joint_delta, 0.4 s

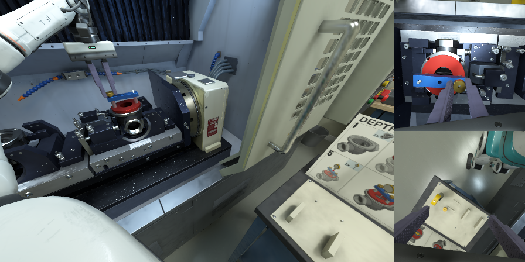R joints 159 56 -116 107 -45 111 -129, 311 -284 1266, 0 0 -100, 0 100 0, 128. L joints 145 68 -123 61 -84 115 -118, 393 601 1201, 0 0 -100, -96 27 0, 25. Torso joints 404. Base. Camera 144 46 1388, 68 42 -60, 52 -85 0

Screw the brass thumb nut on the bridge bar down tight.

R500500500499500500499500 L510497483503506495213475 B500500500
